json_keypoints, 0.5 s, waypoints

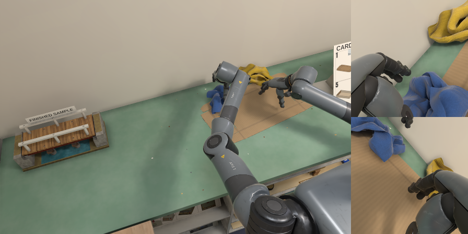R 630 -233 42, 0 0 -100, 97 26 0, 96, tips 17 -13 122, 29 106 123, 6 107 125, -18 107 121. L 754 -42 80, -1 0 -100, -94 34 1, 96, tips 17 13 122, 29 -106 123, 6 -107 125, -18 -107 121. Camera -50 464 1027, 60 -19 -77, -38 -92 -7
{"right": {"points": [629.9, -233.6, 162.0, 573.8, -248.4, 41.9, 685.9, -218.2, 42.0], "thumb": [17.0, -12.7, 122.0], "index": [29.1, 106.0, 123.5], "middle": [5.6, 106.9, 124.6], "ring": [-18.0, 106.8, 121.1]}, "left": {"points": [754.6, -42.3, 200.0, 699.4, -22.1, 80.4, 808.3, -61.9, 79.6], "thumb": [16.8, 12.7, 121.9], "index": [29.1, -106.0, 123.5], "middle": [5.6, -106.9, 124.6], "ring": [-18.0, -107.0, 121.0]}}

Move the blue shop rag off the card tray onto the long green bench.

{"right": {"points": [631.7, -235.1, 153.1, 575.8, -250.1, 33.0, 687.8, -219.9, 33.1], "thumb": [16.8, -12.6, 122.0]}, "left": {"points": [755.0, -40.5, 155.4, 700.3, -21.2, 35.4, 809.4, -60.6, 35.5], "thumb": [16.8, 12.6, 122.0]}}
